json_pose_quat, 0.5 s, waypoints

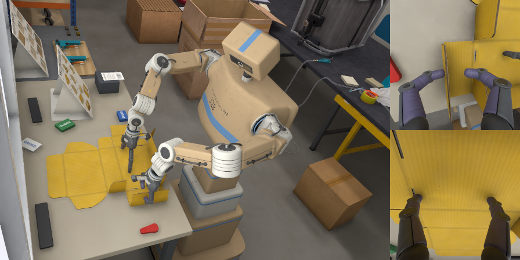R 465 -79 815, 9 0 -100, 7 100 1, 126, tips 0 -75 146, 0 74 146. L 465 158 848, 12 -22 -97, -7 -98 21, 34, tips 0 25 130, 0 -26 131. Base. Camera 862 961 1942, -44 -64 -62, -89 41 21
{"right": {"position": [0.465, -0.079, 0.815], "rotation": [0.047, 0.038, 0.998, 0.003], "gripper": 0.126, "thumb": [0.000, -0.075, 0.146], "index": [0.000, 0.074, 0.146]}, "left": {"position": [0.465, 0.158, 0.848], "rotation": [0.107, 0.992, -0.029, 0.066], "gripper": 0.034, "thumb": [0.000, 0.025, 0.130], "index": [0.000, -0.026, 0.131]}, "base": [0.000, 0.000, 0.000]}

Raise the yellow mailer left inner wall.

{"right": {"position": [0.463, -0.080, 0.798], "rotation": [0.043, 0.036, 0.998, -0.002], "gripper": 0.118, "thumb": [0.000, -0.060, 0.151], "index": [0.000, 0.049, 0.153]}, "left": {"position": [0.466, 0.168, 0.843], "rotation": [0.064, 0.995, -0.032, 0.067], "gripper": 0.022, "thumb": [0.000, 0.014, 0.130], "index": [0.000, -0.024, 0.131]}}
